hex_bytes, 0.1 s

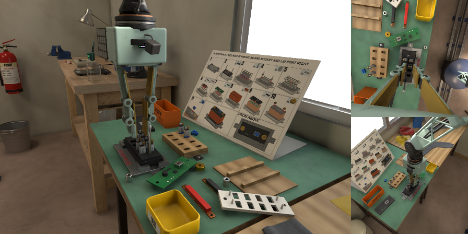R -88 229 559, 1 100 0, -88 1 -48, 25. Camera 325, 1 34 94, 100 -2 0

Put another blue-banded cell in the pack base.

7E173B7EE800800800DAE
